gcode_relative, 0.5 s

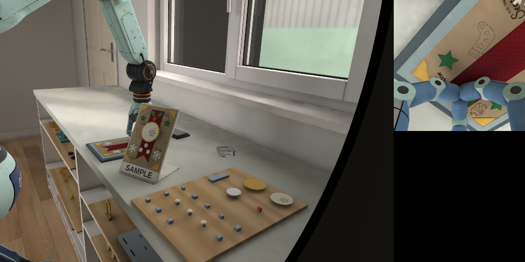R 448 144 17, 2 3 -100, -29 96 2, 0, tips 0 -7 134, 7 4 134, -7 4 134. Base. Camera 60 -740 373, 55 78 -31, 83 -56 4

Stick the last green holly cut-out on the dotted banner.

G91 G1 X3.4 Y-0.2 Z-8.3 A-1.0 B0.7 C0.0 S0.0
M100 (thumb) 0.0 5.9 -3.5
M100 (index) -5.7 -3.9 -5.3
M100 (middle) 6.0 -2.9 -4.3
